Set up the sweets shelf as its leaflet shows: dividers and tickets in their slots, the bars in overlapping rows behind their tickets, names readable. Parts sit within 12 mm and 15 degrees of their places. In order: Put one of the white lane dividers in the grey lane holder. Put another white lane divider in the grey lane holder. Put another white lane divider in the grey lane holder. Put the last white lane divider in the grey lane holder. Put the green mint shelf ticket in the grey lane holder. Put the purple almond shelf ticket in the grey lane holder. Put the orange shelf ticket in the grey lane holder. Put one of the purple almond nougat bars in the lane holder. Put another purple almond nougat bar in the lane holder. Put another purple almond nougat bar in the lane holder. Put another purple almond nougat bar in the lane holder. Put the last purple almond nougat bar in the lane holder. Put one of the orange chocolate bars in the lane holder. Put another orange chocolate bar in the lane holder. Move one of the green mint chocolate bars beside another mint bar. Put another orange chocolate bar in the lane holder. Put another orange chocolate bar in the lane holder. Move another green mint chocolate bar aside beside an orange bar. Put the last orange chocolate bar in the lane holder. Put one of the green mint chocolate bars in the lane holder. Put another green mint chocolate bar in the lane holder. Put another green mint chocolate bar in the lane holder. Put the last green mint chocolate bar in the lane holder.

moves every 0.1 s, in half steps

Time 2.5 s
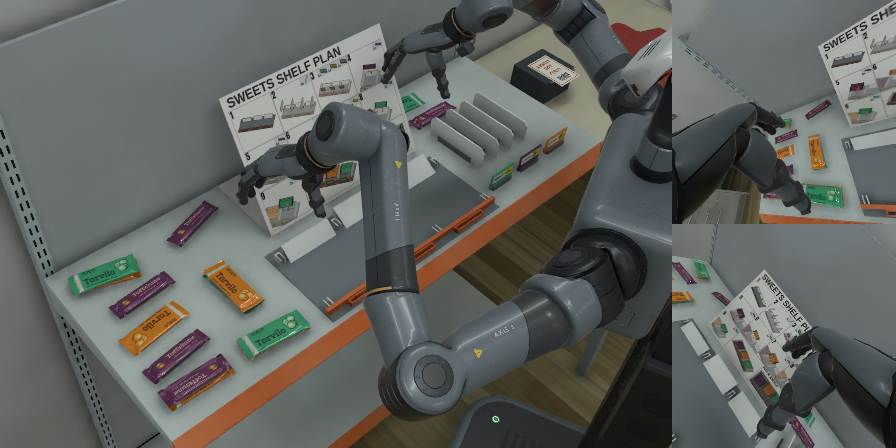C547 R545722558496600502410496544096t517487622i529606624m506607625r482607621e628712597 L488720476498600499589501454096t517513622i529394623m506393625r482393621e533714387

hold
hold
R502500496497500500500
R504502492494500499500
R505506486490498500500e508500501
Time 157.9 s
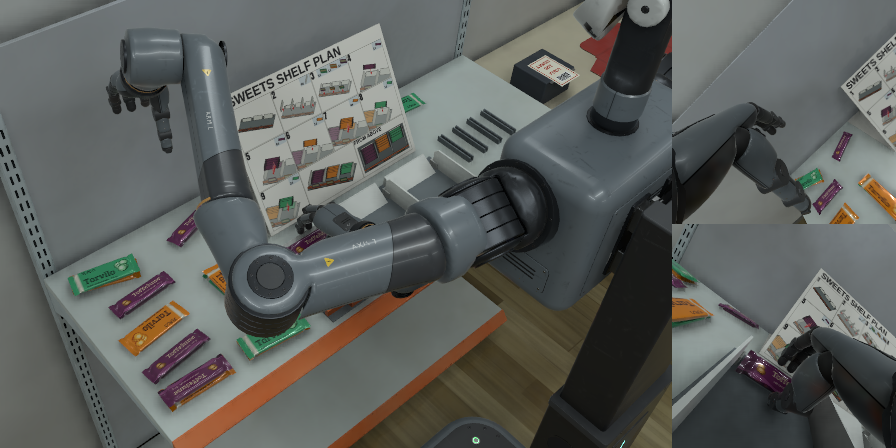C547 R498787515464585537443448564042t517517624i526576625m506576625r487540566e613750508 L435695491498600501550502413096t517513622i529394623m506393625r482393621e484679395

Rr500500501
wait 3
Lr501508501
Lr503537497
Lr505562472
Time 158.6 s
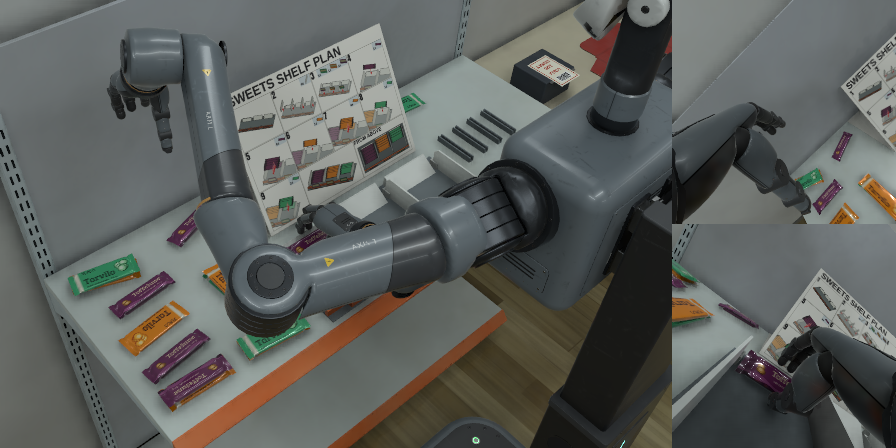C547 R498787515464585537443448564042t517517624i526576625m506576625r487540567e613750508 L435695491498600501550502413096t517513622i529394623m506393625r484419621e484679395

Lr504554453
Lr501527452
hold
Lr500500490
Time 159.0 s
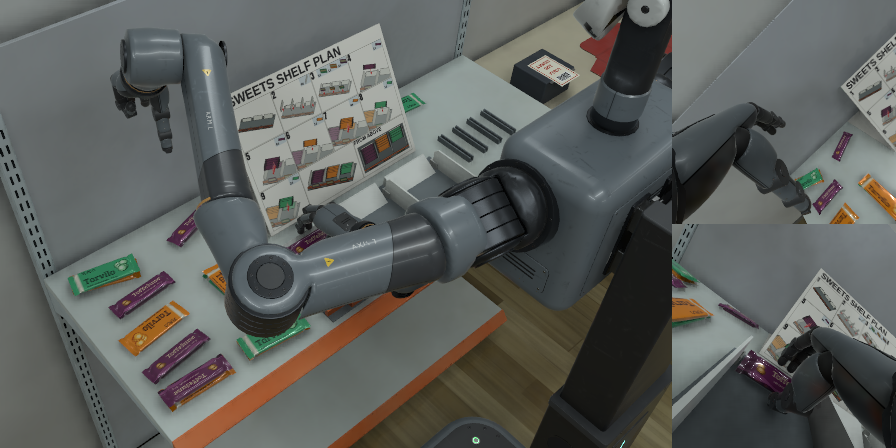C547 R498787515464585537443448564042t517517624i526576625m506576625r487540567e613750508 L435695491498600501550502413096t517513622i529394623m506393625r487460569e484679395

Lr500499497
R506488495 L504514505500498500500t500495502i499505501m500506500
R514466486 L509540511500492500500t500489502i499511501m500511500r500500499
R520448486 L515572519500486500500t500489502i499511501m500512500
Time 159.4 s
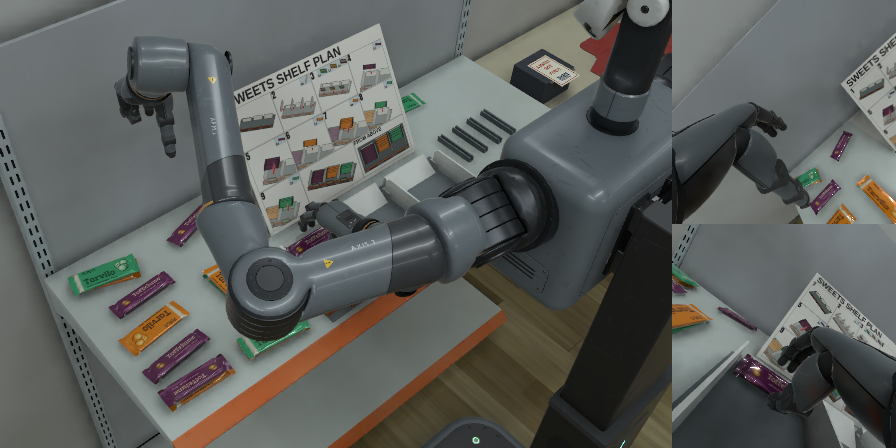C547 R500782513464585537443448564042t517517624i526576625m506576625r487540567e614750508 L436701492498600501553502415087t517505624i528403625m506401625r487460567e484680394

R519438495499500498500e514502504 L519596526500482500500t500490500i499512500m500512500
R533446522496500495500e529504517 L521612535500480500500t500490500i499511500m500512500
R561462559494500492500e561506530 L521622542500480500500t500490500i499511500m500512500
R584476581491502492500e583506536 L519622546501480502500t500489500i499510500m500511500
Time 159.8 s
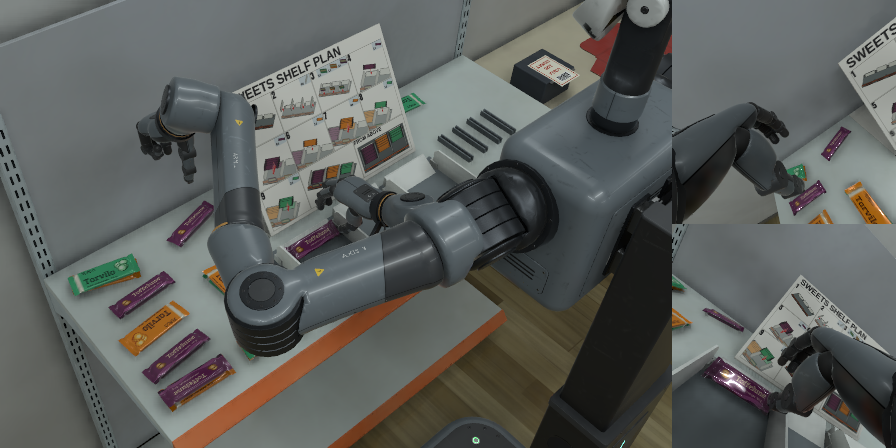C547 R508773518466588535441452565042t517517624i526576625m506576625r487540567e622751511 L439723499498600500564501423063t517495624i527415625m506414625r487460567e484689396

R595478585491502492500e590500535 L514620546501480502500t500490500i500504500m500505500
R598480583491500489500e592492534 L506616549500480500500t500501500i500500499m500501500
R599482584491500489500e592484534 L495612558500480500500t500494499i500505499m500505499r500500499
R597486588490502490500e592478534 L486610565501482502500t500500499i500502500m500502500r500500501
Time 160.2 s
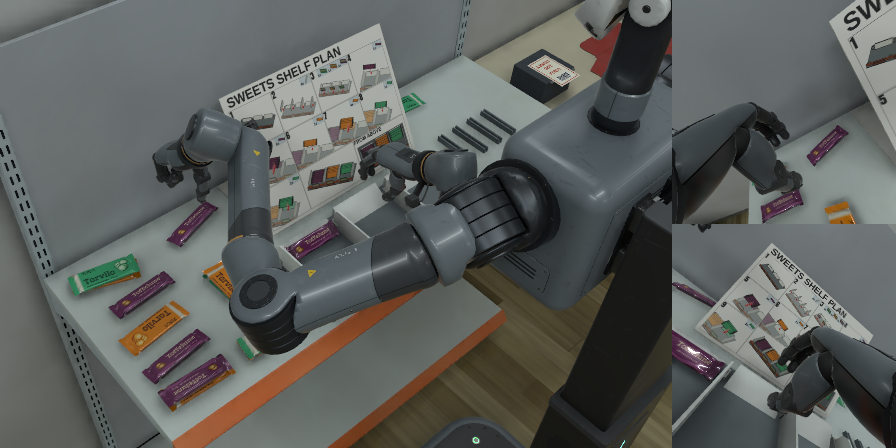C547 R530768536473592528439461568042t517517624i526576625m506576625r487540567e643750519 L441748510498600500575501434051t517488624i527420624m506420624r487460566e484705407

R596490590490502490500e591470532 L481608569501482502500t500500499i500500501m500501500r500500501
R596490590491502489500e586462530 L480602568500484503500t500499500i500499500
R593486589490502488500e579456531 L481594562500486503500
R592484588490500488500e578450529 L485580545501486502500i500501500
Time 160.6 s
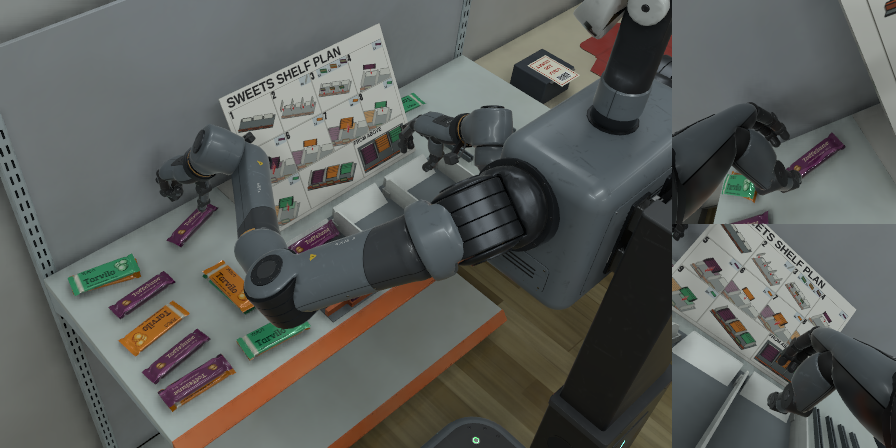C547 R553765558481596520436473572042t517517624i526576625m506576625r487540567e662742526 L436773526498600499583501444047t517485623i526421624m506422624r487460567e487717426

R595484588490500490500e581442527 L490564526501488502500t500499500r500500499
R596486587490502490500e579434524 L493540511
R595486585491502489500 L496516501
R594484584491502489500 L499502498
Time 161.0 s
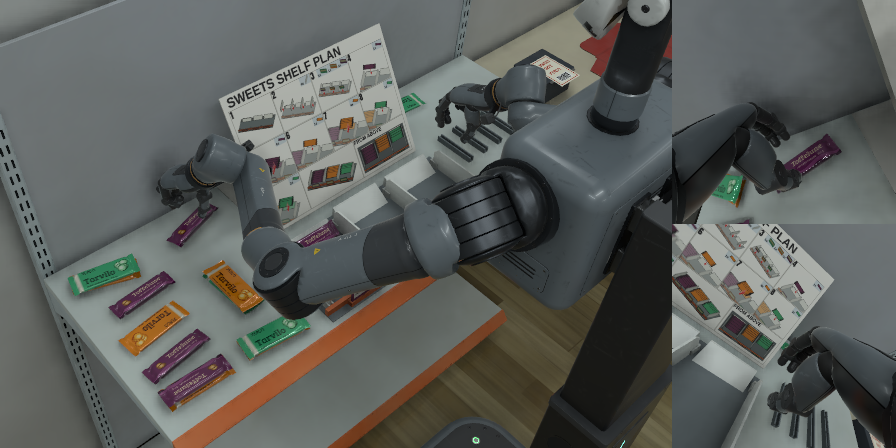C547 R574763577488599512435483574042t517517624i526576625m506576625r487540567e679727531 L435780529498600500585502447047t517485623i526422625m506422624r487460566e489721432

R594482584491502489500 L500500497500498500500
R587480579490500490500 L499500498
R580482574490500490500
R568484561494502492500
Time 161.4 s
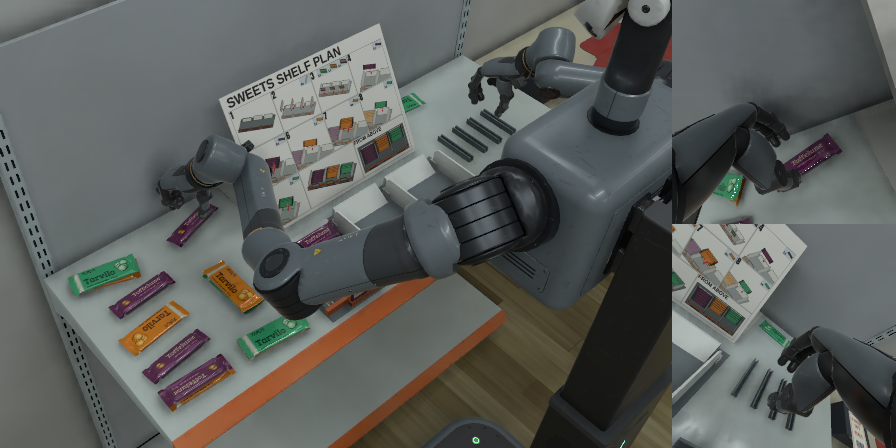C547 R593759593495600505434493575042t517517624i526576625m506576625r487540567e689712534 L435780529498600500585502448047t517485623i526422625m506422624r487460566e490721432

R551488544495502494500
R531492526
hold
hold
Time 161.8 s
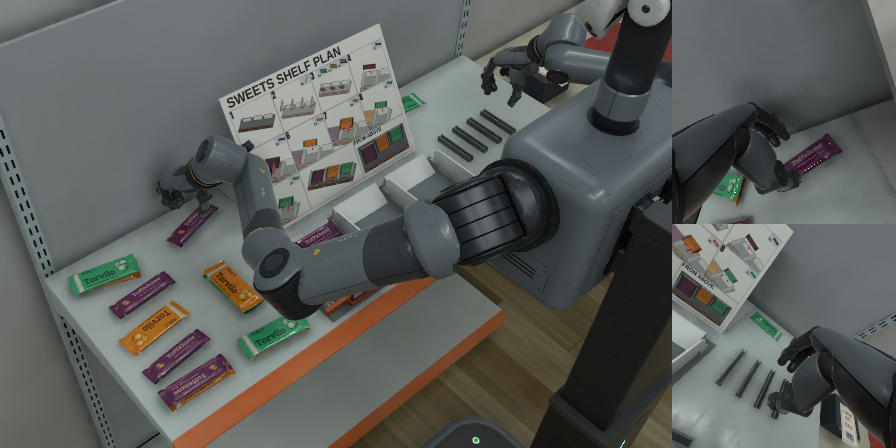C547 R598757598497600503434496575042t517517624i526576625m506576625r487540567e692707534 L435780529498600500585502448047t517485623i526422625m506422624r487460566e490721432

R500500500
hold
L503514500
L506538501500498500500
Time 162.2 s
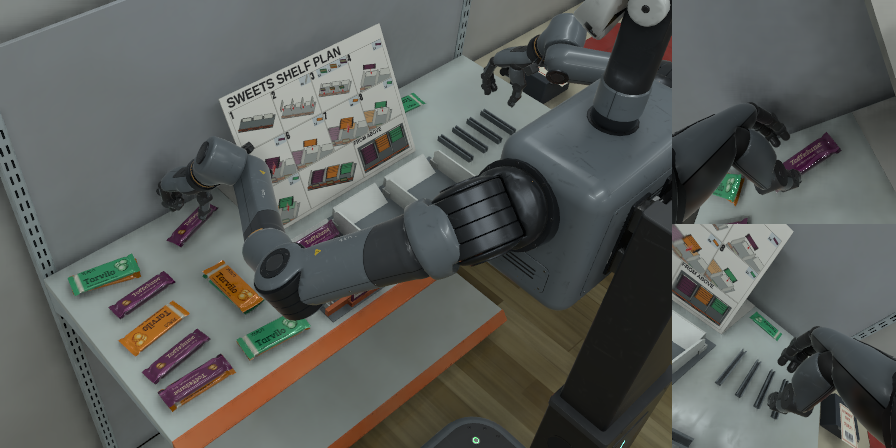C547 R599757598497600503434496575042t517517624i526576625m506576625r487540567e692707534 L436782529498600499585502448047t517485623i526422625m506422624r487460566e490721433

L507552499
L506546501
L501530502
L501514502
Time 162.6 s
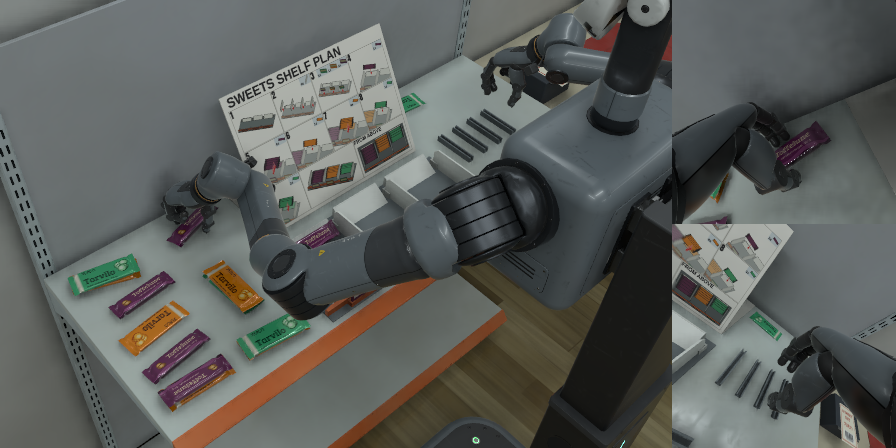C547 R598757598497600503434496575042t517517624i526576625m506576625r487540567e692707534 L436791529498600499586502449047t517485623i526422625m506422624r487460566e493724435

hold
hold
L499498498t500498500i500503500m500503500
Lt500496500i500505500m500505500
L498498501t500496500i500505500
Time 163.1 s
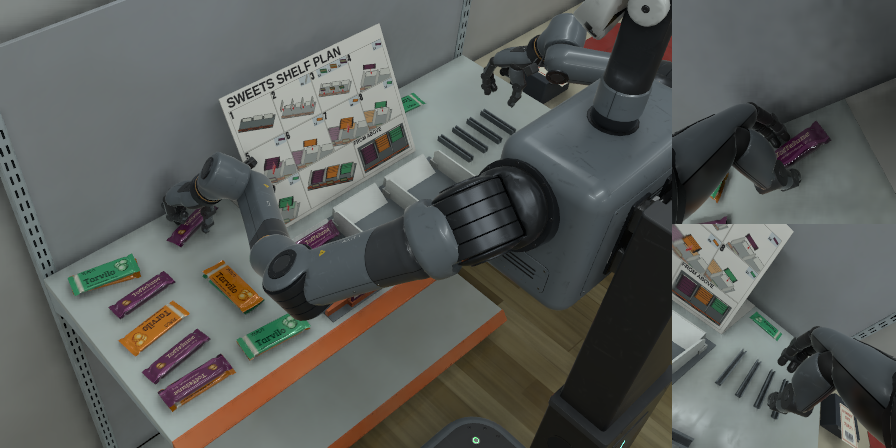C547 R599757598497600503434496575042t517517624i526576625m506576625r487540567e692707534 L436791529498600499586502449044t517484623i526423625m506423624r487460566e493724435

Lt500496500i500505500m500505500
Lt499497500i500505500m500505500
Lt499497500i500505500m500505500
Lt500497500i499505500m500505500
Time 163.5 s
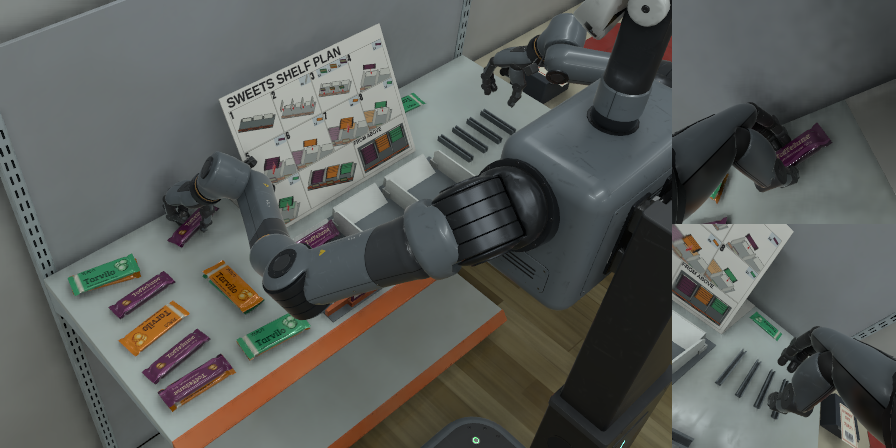C547 R599757598497600503434496575042t517517624i526576625m506576625r487540567e692707534 L436791529498600499586502449033t517479623i526430625m506430625r487460566e493724435

Lt500501500i499506500m500505500
Lt501495499i500502499m500502499
Lt501488498i500504498m500503498r500500497
Lt502482496i500505498m500504498
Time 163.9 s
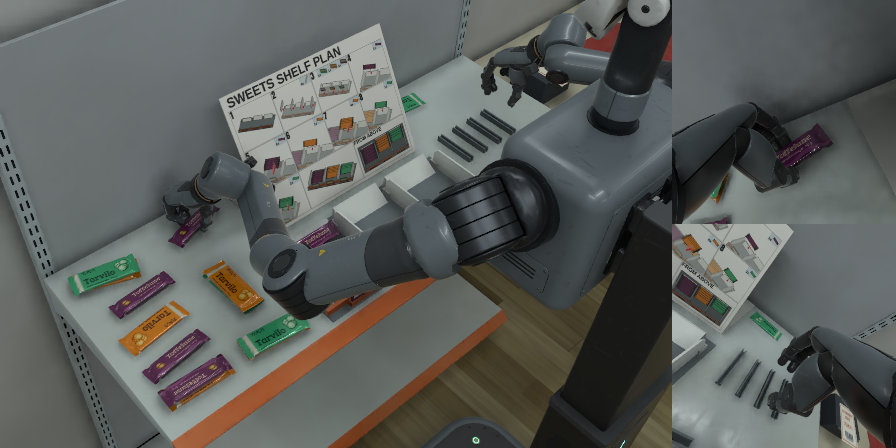C547 R598757598497600503434496575042t517517624i526576625m506576625r487540567e692707534 L436791529498600499586502449031t517480623i525433625m506432624r487460566e493724435

Lt501484497m500505498r500500497
Lt501485497i499508498m500507498r500500497
L502496499r500500497
L500476500r500500497
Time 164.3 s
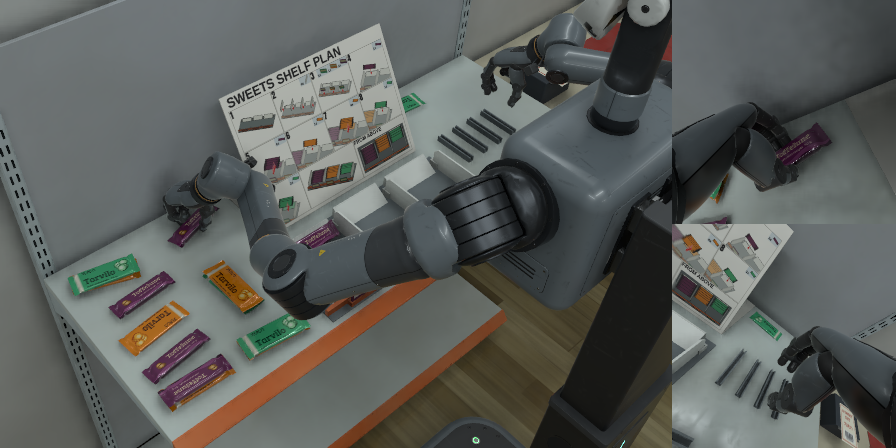C547 R598757598497600503434496575042t517517624i526576625m506576625r487540567e692707534 L436791529498600499586502449029t517477623i525432624m506432624r487460561e493724435

L500454500
L503430497r500499497
L511418488503502500500
L540426457508508507500e486484413
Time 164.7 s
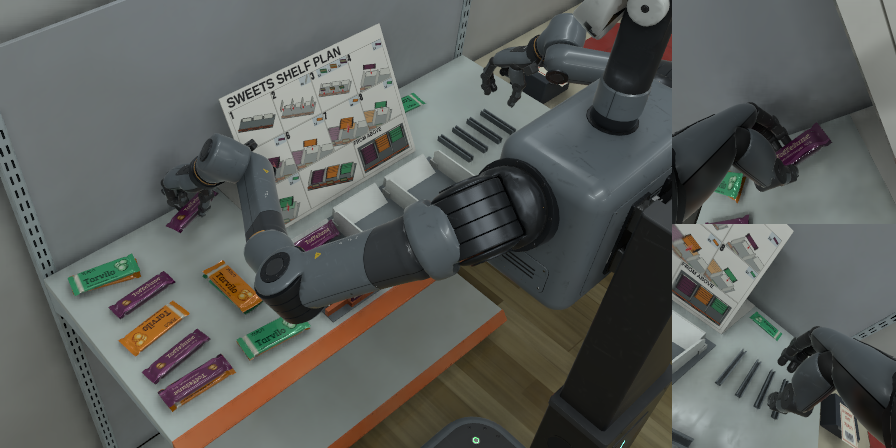C547 R598757598497600503434496575042t517517624i526576625m506576625r487540567e692707534 L437779529497600500586502449029t517477623i525432624m506432624r487459559e490721430

Re501492504 L570446425513512513500r500499499e501488368
L588464408517514517500e521490351
L597478411518516519500
L612494432518518519500
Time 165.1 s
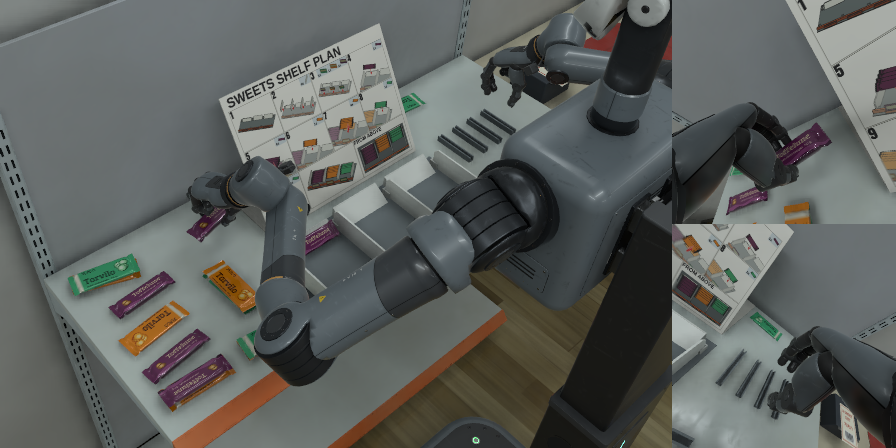C547 R598757598497600503434496575042t517517624i526576625m506576625r487540567e692706534 L454768511485598513578520441029t517477623i525432624m506432624r487458557e493719401

L627504459519520520500
L635512486516518520500e563534444
L636518503514516520500e561544471
R500500500 L625520514512514518500e558550492
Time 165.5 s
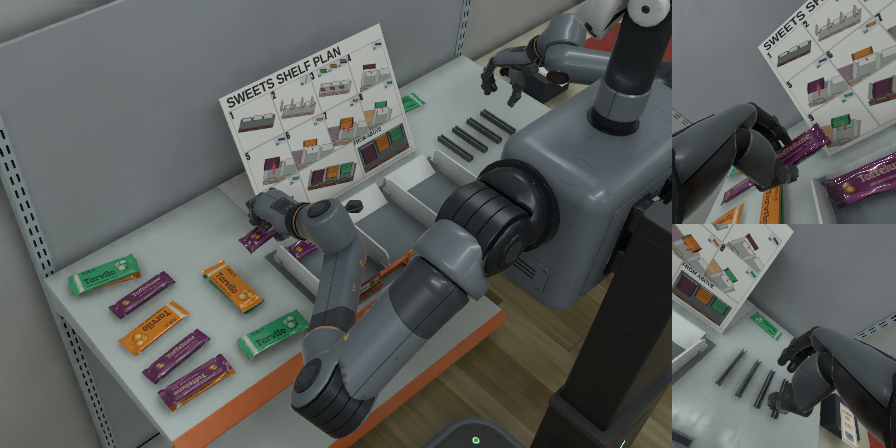C547 R599757598497600503434496575042t517517624i526576625m506576625r487540567e692706534 L482770506472592527566539435029t517477623i525432624m506432624r487458557e506725387

L610520519513512516500e552546501
L584518517511510514500e539534504
L554518513509508511500
L526512507505506506500
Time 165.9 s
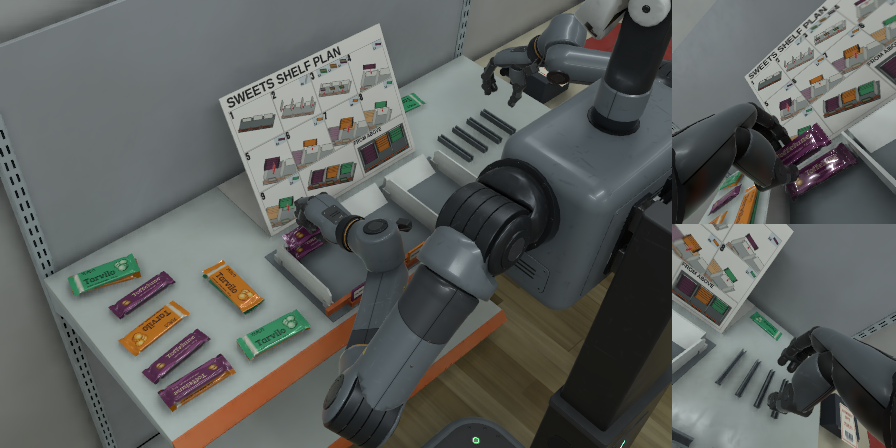C547 R599757598497600503434496575042t517517624i526576625m506576625r487540567e692706534 L499773509465586536556550434029t517477623i525432624m506432624r487458557e515733388

hold
hold
hold
L501522504497498497500
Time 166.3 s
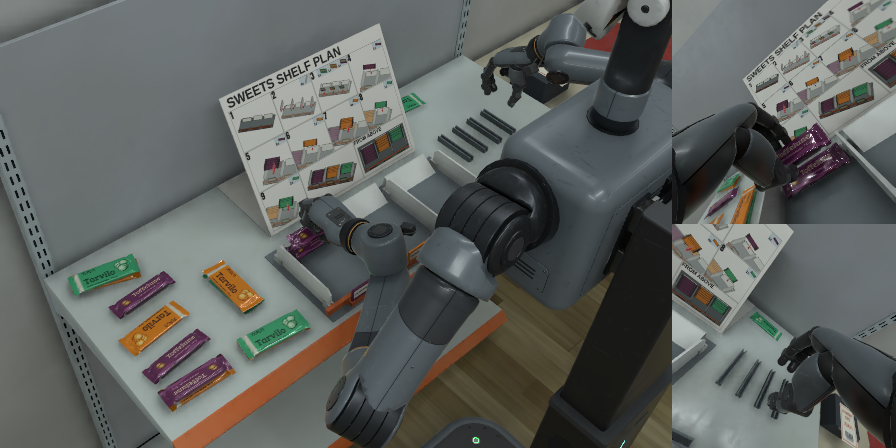C547 R598757598497600503434496575042t517517624i526576625m506576625r487540567e692706534 L501774510464585538554552434029t517477623i525432624m506432624r487458557e516733388

L503542507495496494500
L502548506496496495500
L501544502
L502534499499500498500
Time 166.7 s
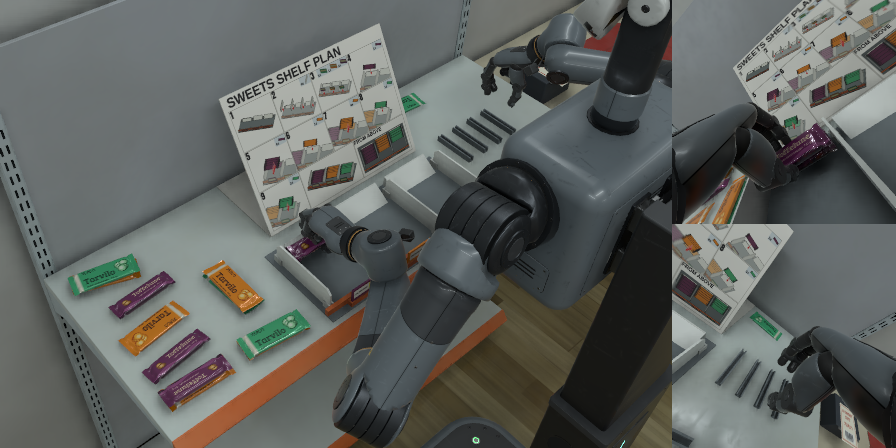C547 R599757598497600503434496575042t517517624i526576625m506576625r487540567e692706534 L501784511466587535557549434029t517477623i525432624m506432624r487458557e519737391

L502520499
L501508502
hold
L500500500
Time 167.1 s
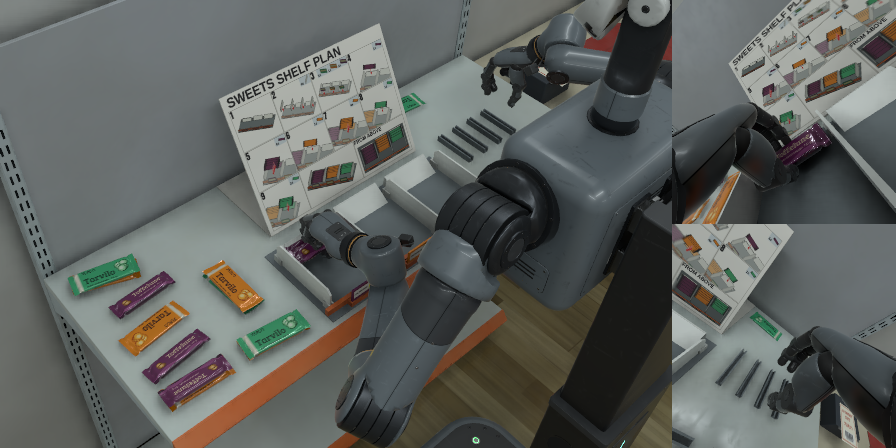C547 R598757598497600503434496575042t517517624i526576625m506576625r487540567e692706534 L502786511467588535558548434029t517477623i525432624m506432624r487458557e519738391

hold
Lt501489498i500506499m500506498r500499499
Lt500496500i500502500m500502500r500499500
Lt500501500i500499500m500499500r500501500
Lt500501500r500501501
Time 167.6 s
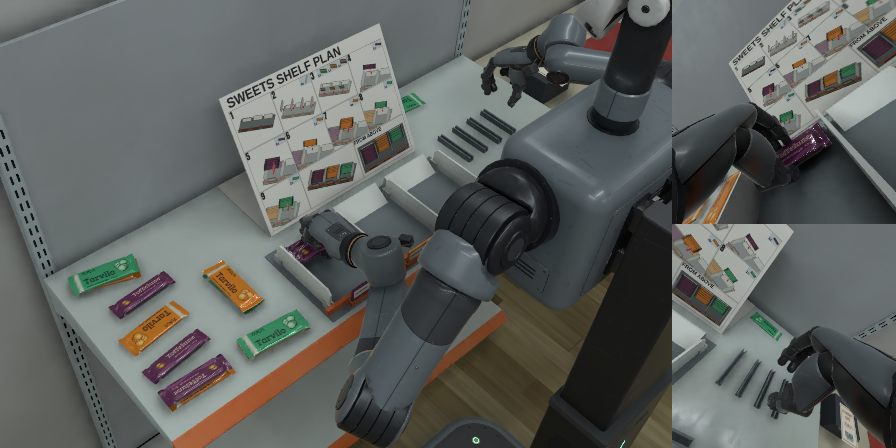C547 R598757598497600503434496575042t517517624i526576625m506576625r487540567e692706534 L502787511467588535558548434031t516479624i525432625m506431625r486457557e519738391

L500498497t500501500i500498500m500498500
Lt500502500i500497500m500497500
L502500499t500504500i500496500m500496500
L503500497
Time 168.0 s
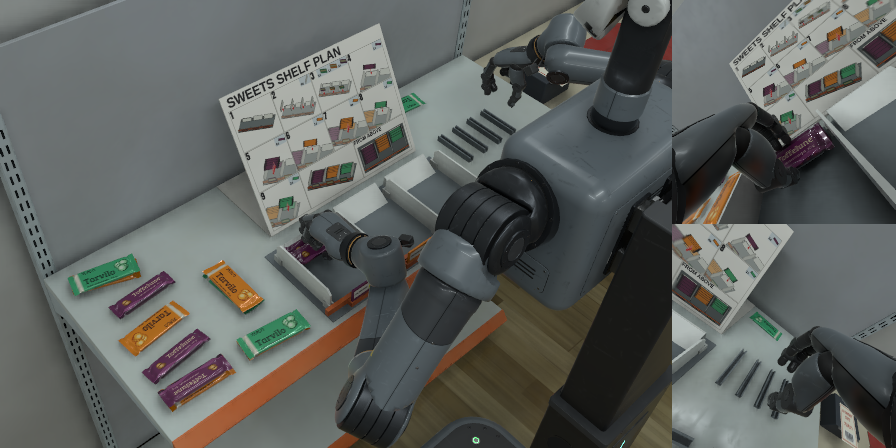C547 R599757598497600503434496575042t517517624i526576625m506576625r487540567e692706534 L502786511466588535558548434037t516481624i526428625m506428625r487458558e519737391

Lt500501500i500497500m500497500r500501502
L502502499r500501505
L502502499i500498500m500498500r500501505
L502500496r500500506
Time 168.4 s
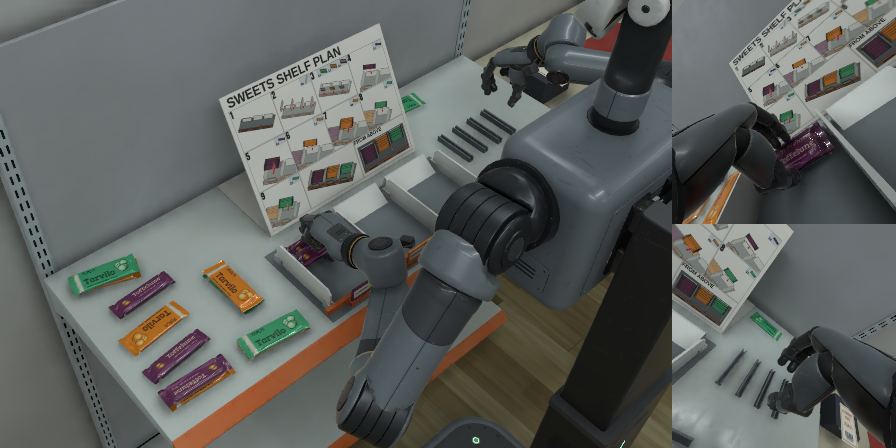C547 R599757598497600503434496575042t517517624i526576625m506576625r487540567e692706534 L502787510466588535558548434041t516483624i526425625m506425625r487459562e520737391

L503498495r500500504
Lr500500503
hold
hold
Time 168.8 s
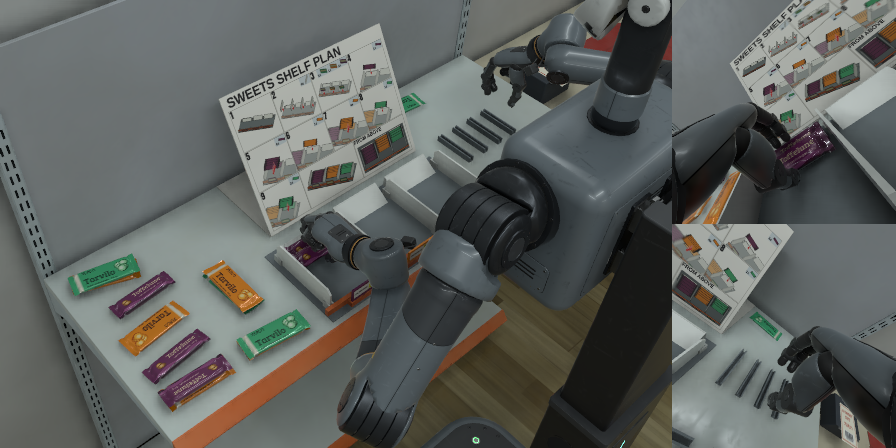C547 R599757598497600503434496575042t517517624i526576625m506576625r487540567e692706534 L503786510467588535558548434042t516483624i526424625m506424625r487459566e520737390

L507476492t500502500i500497500m500497500e492490491
L513452484e491484482
L509440485m500498500e491482482
L492440491499500498500e486480486
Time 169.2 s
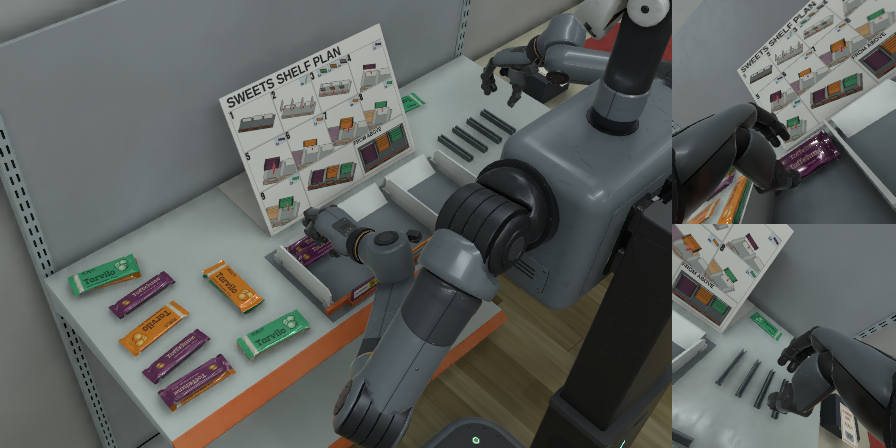C547 R598757598497600503434496575042t517517624i526576625m506576625r487540567e692706534 L504778507467588535558548434046t516484624i526422625m506421625r487459566e518734387

L459460484495498494500e472470484
L426482475491498492500e459456482
L398494467488498489500e450440479
L383496464487498487500e446430482
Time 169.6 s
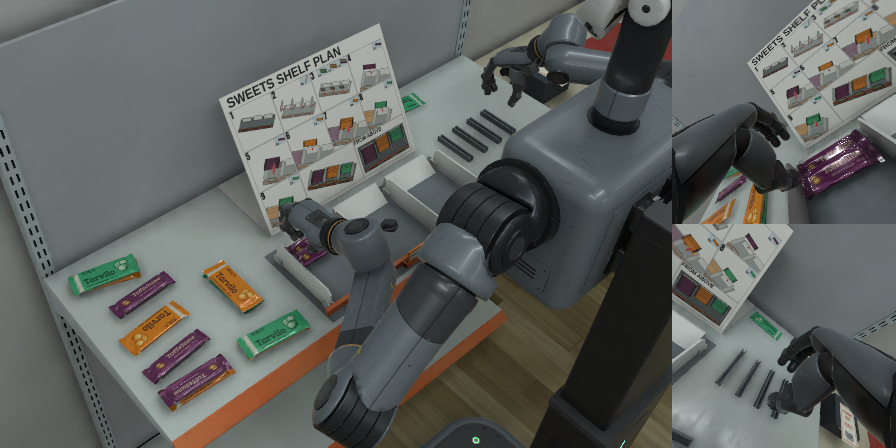C547 R599757598497600503434496575042t517517624i526576625m506576625r487540567e692706534 L493772503471591530560542432046t516484624i526422625m506421625r487459566e510725383

L378496467487498487500e444428491
L379498475487498487500
L379496475486498489500
L378494470486498489500
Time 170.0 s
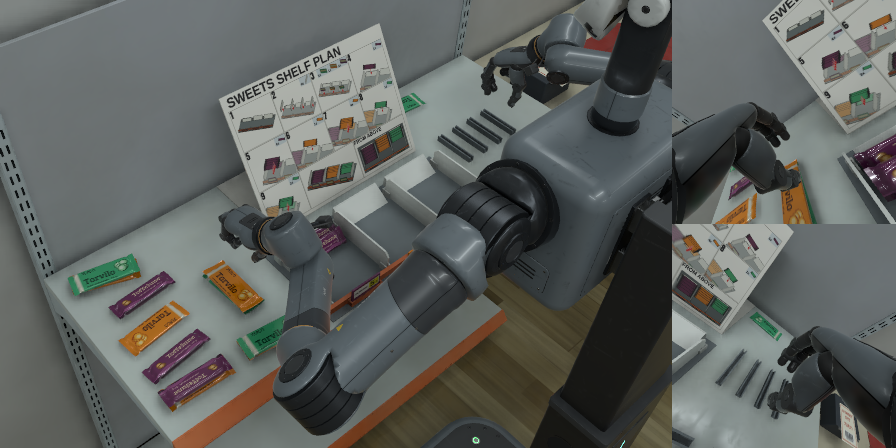C547 R599757598497600503434496575042t517517624i526576625m506576625r487540567e692706534 L464772496481596519565527429046t516484624i526422625m506421625r487459566e498710383

L375496467487498487500
L374498466487498487500
L379498465487498487500
L384500468488496489500
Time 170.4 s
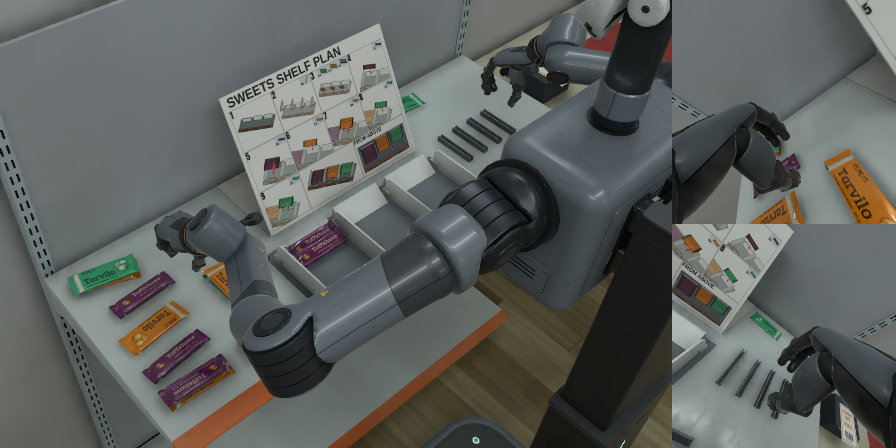C547 R598757598497600503434496575042t517517624i526576625m506576625r487540567e692706534 L437771488490599509568514428046t516484624i526422625m506421625r487459566e489697388

L395512472487496490500
L413526475488498492500
L448538483492498493500
L478540489495498497500e492514525
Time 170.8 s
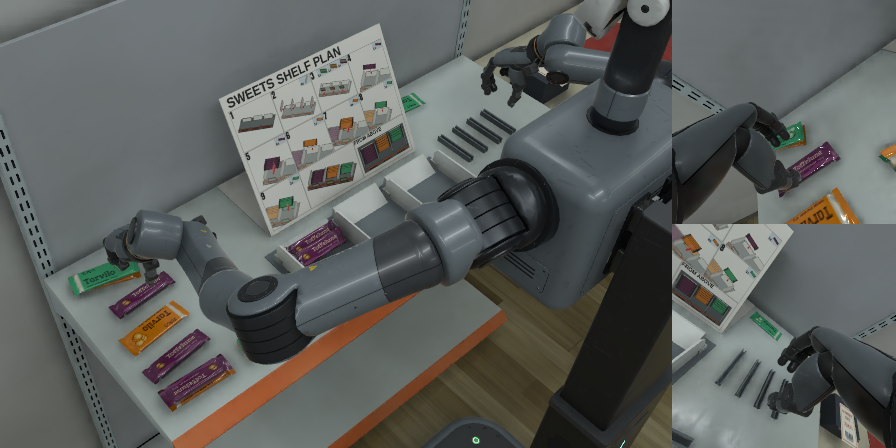C547 R598757598497600503434496575042t517517624i526576625m506576625r487540567e692706534 L419776483497600502570503428046t516484624i526422625m506421625r487459566e484696397

L498526494496500498500
hold
L503500500
hold
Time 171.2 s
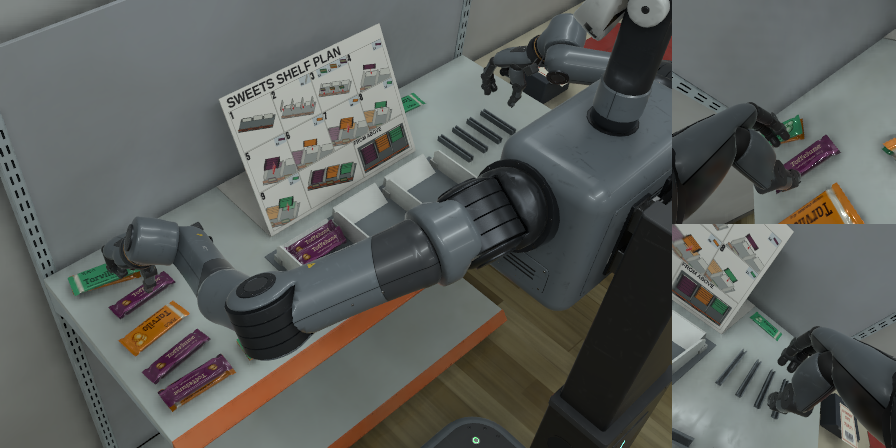C547 R599757598497600503434496575042t517517624i526576625m506576625r487540567e692706534 L418779482498600500570502428046t516484624i526422625m506421625r487459566e484697399

L500504500
L500520500
L502536499
L503542497502498499500
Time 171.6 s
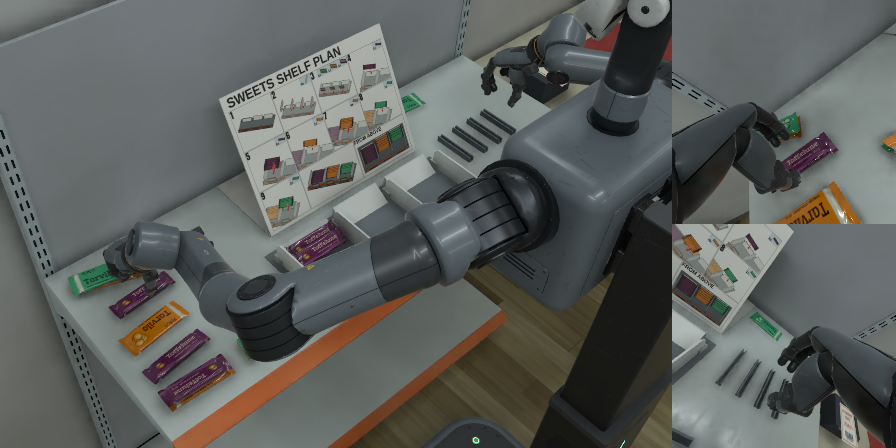C547 R598757598497600503434496575042t517517624i526576625m506576625r487540567e692706534 L418784482498600500570502428046t516484624i526422625m506421625r487459566e484699400

L502542496
L500534497500500500500
L502522499
L500510500
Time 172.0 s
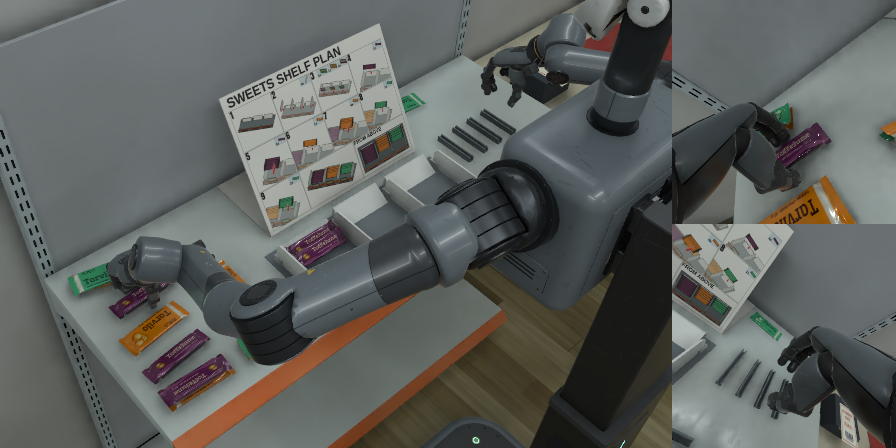C547 R598757598497600503434496575042t517517624i526576625m506576625r487540567e692706534 L419790482498600500570501429046t516484624i526422625m506421625r487459566e485704402

hold
Lt501500500
hold
Lt501497500i500503500m500503500
Lt500495500i500505500m500505500
L500500500
